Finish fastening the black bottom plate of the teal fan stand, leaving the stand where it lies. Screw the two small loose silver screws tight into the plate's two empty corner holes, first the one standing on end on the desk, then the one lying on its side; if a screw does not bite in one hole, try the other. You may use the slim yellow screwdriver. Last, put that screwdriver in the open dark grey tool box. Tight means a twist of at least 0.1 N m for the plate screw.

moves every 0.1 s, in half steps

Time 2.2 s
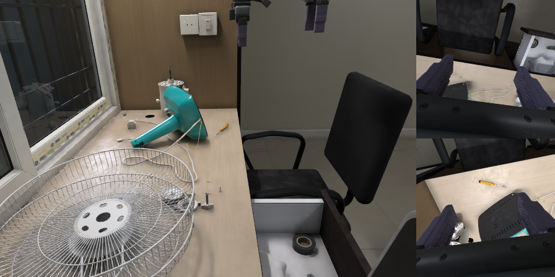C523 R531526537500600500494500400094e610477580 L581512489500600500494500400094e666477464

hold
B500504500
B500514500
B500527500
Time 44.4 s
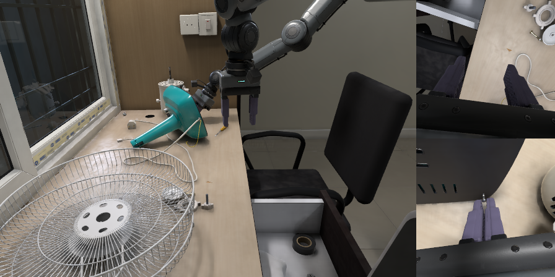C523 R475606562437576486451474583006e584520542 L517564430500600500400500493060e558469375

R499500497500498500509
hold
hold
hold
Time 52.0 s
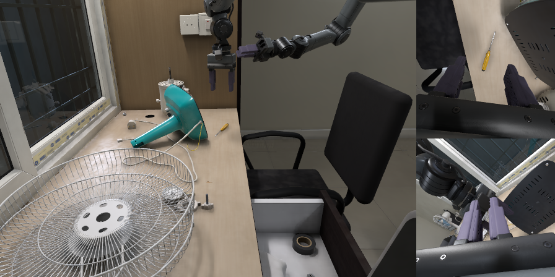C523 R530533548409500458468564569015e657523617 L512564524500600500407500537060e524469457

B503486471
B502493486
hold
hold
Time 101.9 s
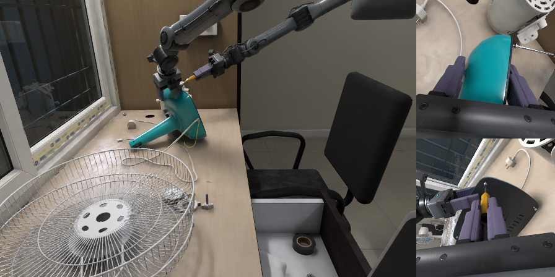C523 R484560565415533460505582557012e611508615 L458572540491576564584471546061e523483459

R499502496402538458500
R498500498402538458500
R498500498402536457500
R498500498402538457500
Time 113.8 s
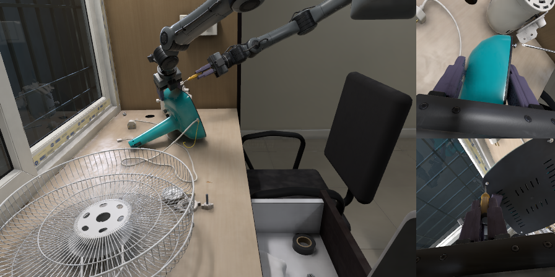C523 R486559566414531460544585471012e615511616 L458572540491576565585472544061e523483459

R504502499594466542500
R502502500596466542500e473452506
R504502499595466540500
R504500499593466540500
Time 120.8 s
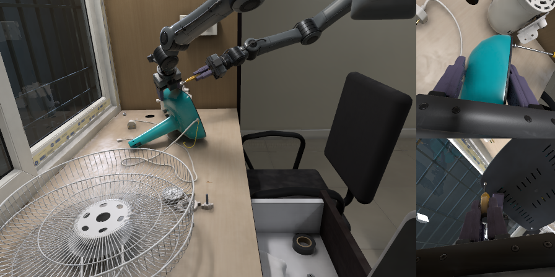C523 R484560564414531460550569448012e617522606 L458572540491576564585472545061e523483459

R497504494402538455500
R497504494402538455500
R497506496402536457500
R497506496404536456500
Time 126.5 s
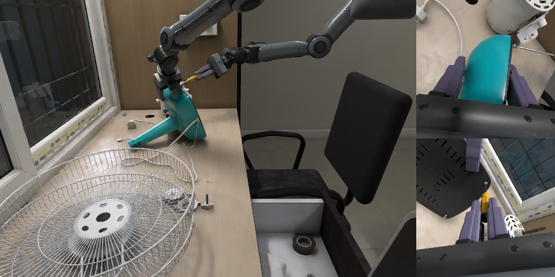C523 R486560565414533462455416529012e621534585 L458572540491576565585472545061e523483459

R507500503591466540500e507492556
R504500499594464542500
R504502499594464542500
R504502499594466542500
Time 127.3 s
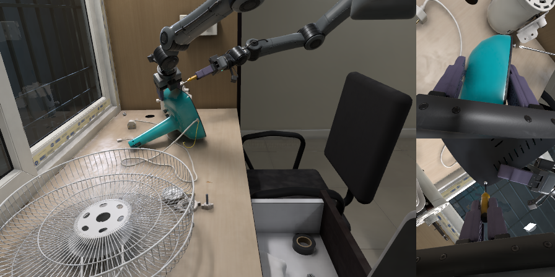C523 R486559565413531461529466410012e620525605 L458572540491576565585472544061e523483459

R502502500593466540500
R502500500593466540500
R504502499594466542500
R506502499594466542500
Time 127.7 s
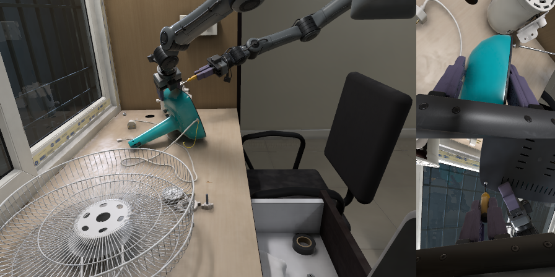C523 R486559565414531460550543425012e617517612 L458572540491576565585472544061e523483459

R504502499596466542500
R502500500596464542500e476452518
R504500499594464542500
R504502499594466542500
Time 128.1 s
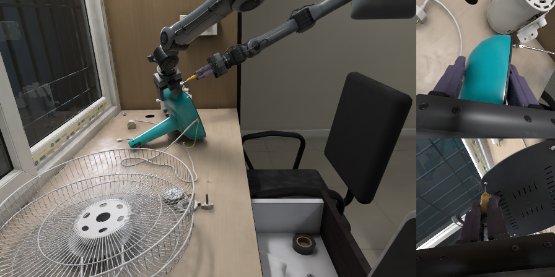C523 R486559565414532460542589481012e612507616 L458572540491576565585472544061e523483459

R504504497594466542500
R504502497594466542500e472452500
R504502499594466542500
R504502499596466542500
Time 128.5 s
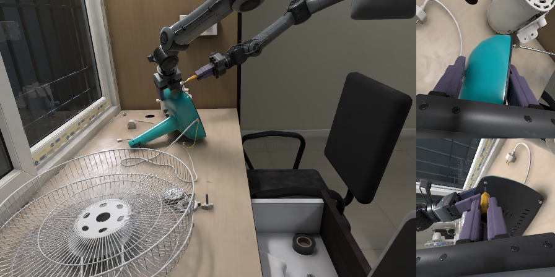C523 R486559565414532460506584554012e606498616 L458572540491576565585472544061e523483459

R504502499596466542500
R504502501593466540500e482472491
R504502501593466540500e493488497
R504504499596464542500e498498498
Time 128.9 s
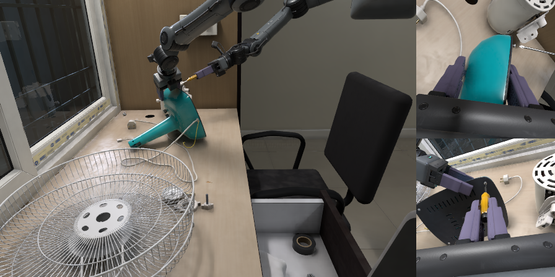C523 R486559565414533461463513592012e603491615 L458572540491576565585472544061e523483459

R504504499587466539500e500502498
R504502499554480524500
hold
hold
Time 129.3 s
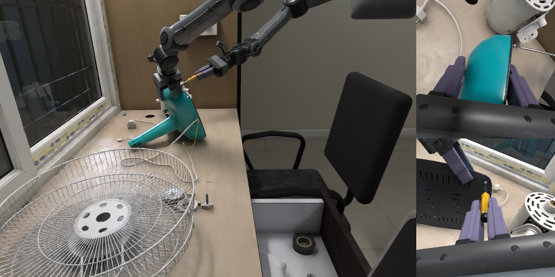C523 R486560565414533461451467581012e602491614 L458572540491576565585472544061e523483459

R504502499500500500500
hold
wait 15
R500502500
R498502498
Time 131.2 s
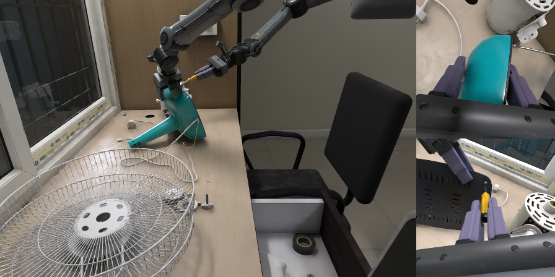C523 R486560565414533461451467581012e602491614 L458572540491576565585472544061e523483459

R500502498
R500504498
R498504498
R497504496
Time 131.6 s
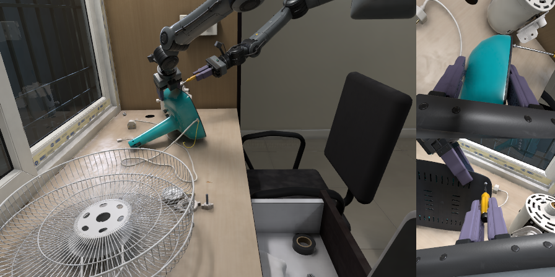C523 R484560564414533461451467581012e602492613 L458572540491576565585472544061e523483459

R495504497
R495504497493502497500
R495504495460516480500
R495504493423530463500
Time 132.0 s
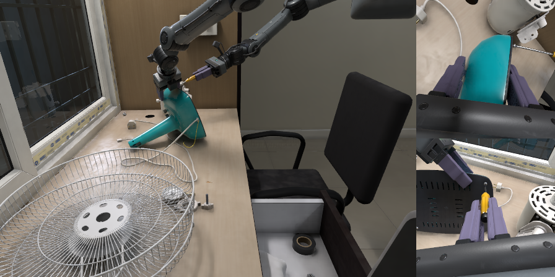C523 R484560564414533461456490589012e603494613 L458572540491576564585472545061e523482459

R495506493406536458500
R497506494404536456500
R497504494404536456500
R497504492404536456500
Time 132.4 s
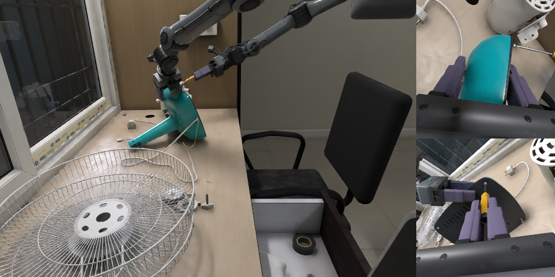C523 R484560564415533460488563577012e608503614 L458572540491576564585472545061e523482459

R497504492402536457500
R497504492402536457500
R497502492402536457500 L514514500
R497502494402536455500
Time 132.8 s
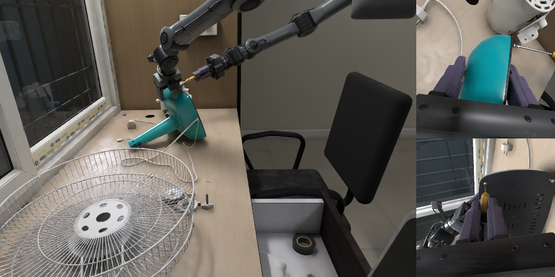C523 R484560564414532459529595512012e613513612 L458572540491576564585472545061e523482459

R495502495404536456500
R495502495404536456500
R497502494402536457500
R497504494402538457500
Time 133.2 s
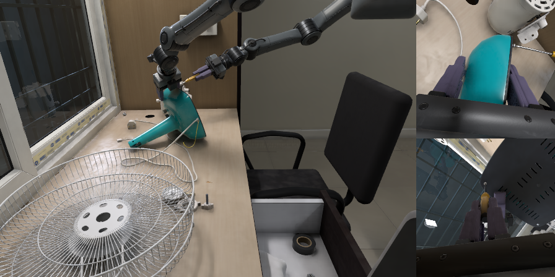C523 R484560564414531459550569448012e616521606 L458572540491576564585472545061e523482459

R497504494402538457500e506528463
R495504497402536457500
R495504497404536456500
R497504494404536456500
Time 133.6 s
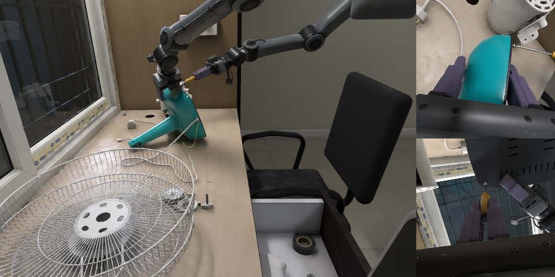C523 R484560564414531460538487408012e619527598 L458572540491576564585472545061e523483459

R497504494402538457500
R497504494402538457500
R495504497404536456500
R495504497404536456500
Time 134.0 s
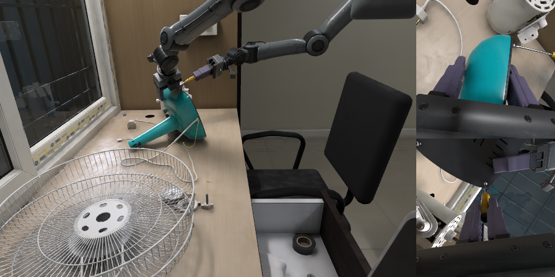C523 R484560564414532461499421438012e619531587 L458572540491576564585472545061e523483459

R497506496402538457500
R497506494402538457500e496502458
R497506494402538457500e495500481
R497504494404536456500e495496497
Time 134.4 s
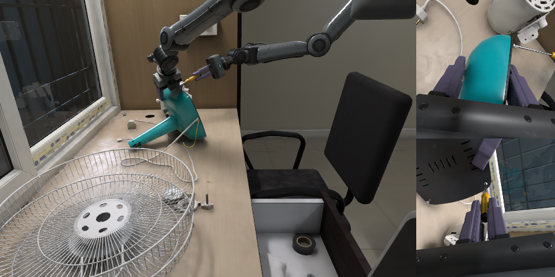C523 R484560564413532462461408511012e619532579 L458572540491576564585472545061e523483459

R497504494404536456500e494494499
R497504494411534459500e494494499
R497504494443522474500
R497504496480508489500
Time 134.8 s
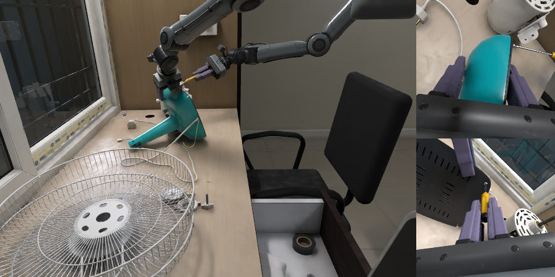C523 R484560564414532462450438561012e619532579 L458572540491576564585472545061e523483459

hold
hold
hold
hold
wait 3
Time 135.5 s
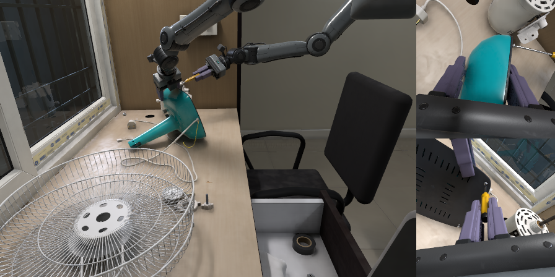C523 R484560564414533461450439561012e619532579 L458572540491576564585472545061e523483459

hold
hold
hold
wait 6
R502502498511496504500
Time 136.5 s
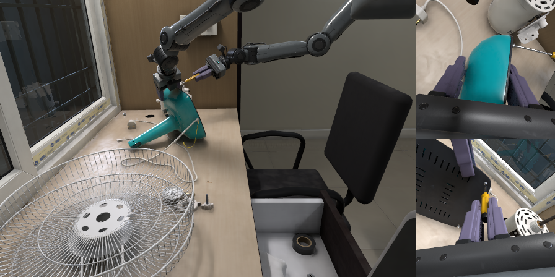C523 R484560564414533461450439561012e619532579 L458572540491576564585472545060e523483459

R506500499526492510500
R510498502548484521500
R515498508567474530500e516506548
R511498506582468536500e513498557
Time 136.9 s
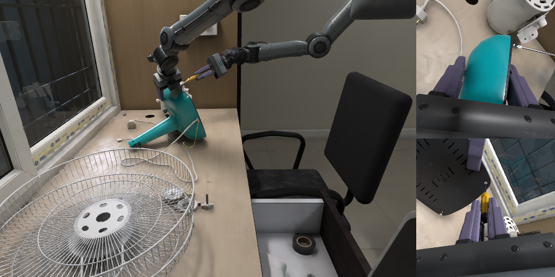C523 R485560565413533462458412521012e621533585 L458572540491576565585472545061e523483459

R507500503591466540500e504490554
R504500499594466542500
R504502501594466542500
R502500502594464542500
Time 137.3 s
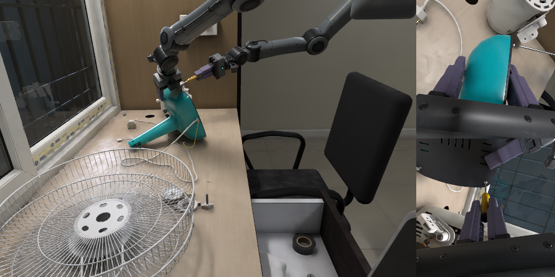C523 R485559565413531462493415448012e622531596 L458572540491576565585472544061e523483459

R502500500596464542500
R504502499596466542500
R504502499593466540500e491468544
R504500501593466540500
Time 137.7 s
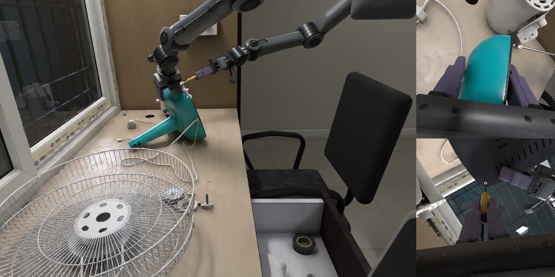C523 R485559565413531461532475409012e620524606 L458572540491576565585472544061e523483459

R504500501594466542500
R504502499594464542500
R504502499596466542500
R504500499596466542500e480456525
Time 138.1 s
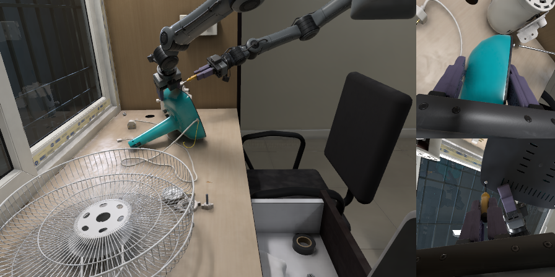C523 R485559565414531460550552431012e616517612 L458572540491576565585472544061e523483459

R504502499594466542500
R502502502594466542500
R504502499593466540500
R504502497593466540500
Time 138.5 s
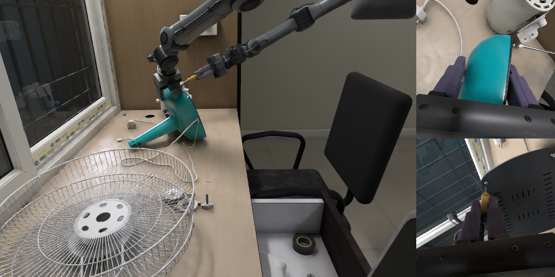C523 R485559565414532459535594499012e612507616 L458572540491576565585472544061e523483459

R504502499596464542500e472452504
R504502499596466542500
R504502501594466542500
R504504497593464540500
